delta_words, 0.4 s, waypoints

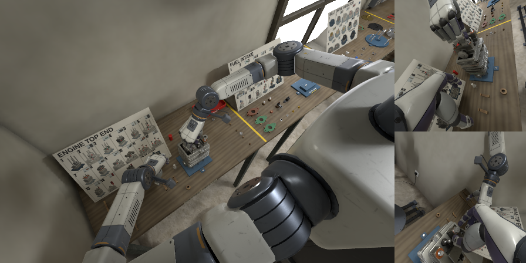R -19 722 394, 0 100 1, -62 1 -79, 13, tips 15 27 124, 15 67 125, 7 43 74, -10 40 66, -22 39 60. L -152 780 296, 0 100 0, -22 0 -98, 81, tips 15 2 124, 24 -95 125, 6 -95 125, -10 -40 66, -22 -39 59. Base. Camera 950, 0 84 54, 100 0 0

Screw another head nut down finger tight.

R near 1 ccw 47 close 1t499500500i500500500m500500500r500500500l500500500 L right 0 cw 1 open 1t500500500m500500500r500500499l500500499 B500500500
